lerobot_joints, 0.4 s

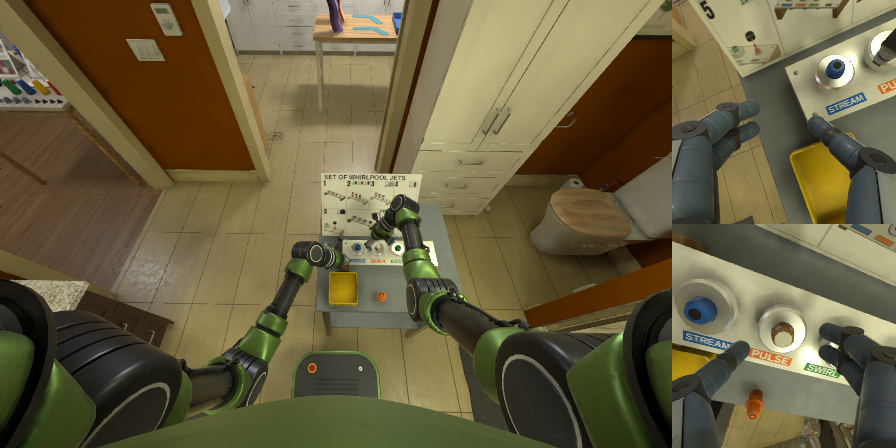R joints 1 23 59 34 -98 65, 573 -173 111, 2 -5 -100, 41 -91 5, 66, tips 0 -42 145, 12 41 147, -12 41 147. L joints -21 -3 94 35 -68 62, 519 5 152, 59 -10 -80, -43 -88 -21, 45, tips 0 32 145, 12 -31 146, -12 -31 146. Torso joints 833. Base. Camera 104 0 1005, 54 1 -84, 1 -100 0
{"right_j1.pos": 0.7, "right_j2.pos": 22.9, "right_j3.pos": 59.1, "right_j4.pos": 33.6, "right_j5.pos": -97.8, "right_j6.pos": 65.1, "right_grip.pos": 52, "right_thumb_x.pos": 0.0, "right_thumb_y.pos": -41.7, "right_thumb_z.pos": 145.4, "right_index_x.pos": 11.5, "right_index_y.pos": 41.0, "right_index_z.pos": 146.5, "right_middle_x.pos": -11.5, "right_middle_y.pos": 41.0, "right_middle_z.pos": 146.5, "left_j1.pos": -21.4, "left_j2.pos": -3.0, "left_j3.pos": 94.0, "left_j4.pos": 35.1, "left_j5.pos": -67.6, "left_j6.pos": 62.3, "left_grip.pos": 36, "left_thumb_x.pos": 0.0, "left_thumb_y.pos": 31.7, "left_thumb_z.pos": 145.5, "left_index_x.pos": 11.5, "left_index_y.pos": -30.7, "left_index_z.pos": 146.5, "left_middle_x.pos": -11.5, "left_middle_y.pos": -30.7, "left_middle_z.pos": 146.5, "t1.pos": 832.8, "forward.pos": 0.0, "left.pos": 0.0, "turn_left.pos": 0.0}

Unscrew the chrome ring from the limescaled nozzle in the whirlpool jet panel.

{"right_j1.pos": 1.1, "right_j2.pos": 22.6, "right_j3.pos": 54.1, "right_j4.pos": 36.2, "right_j5.pos": -86.7, "right_j6.pos": 72.4, "right_grip.pos": 51, "right_thumb_x.pos": 0.0, "right_thumb_y.pos": -39.9, "right_thumb_z.pos": 145.4, "right_index_x.pos": 11.5, "right_index_y.pos": 39.2, "right_index_z.pos": 146.5, "right_middle_x.pos": -11.5, "right_middle_y.pos": 39.2, "right_middle_z.pos": 146.5, "left_j1.pos": -21.5, "left_j2.pos": -2.9, "left_j3.pos": 94.0, "left_j4.pos": 35.1, "left_j5.pos": -67.6, "left_j6.pos": 62.3, "left_grip.pos": 36, "left_thumb_x.pos": 0.0, "left_thumb_y.pos": 31.8, "left_thumb_z.pos": 145.4, "left_index_x.pos": 11.5, "left_index_y.pos": -31.1, "left_index_z.pos": 146.5, "left_middle_x.pos": -11.5, "left_middle_y.pos": -31.1, "left_middle_z.pos": 146.5, "t1.pos": 832.8, "forward.pos": 0.2, "left.pos": 0.0, "turn_left.pos": 0.0}
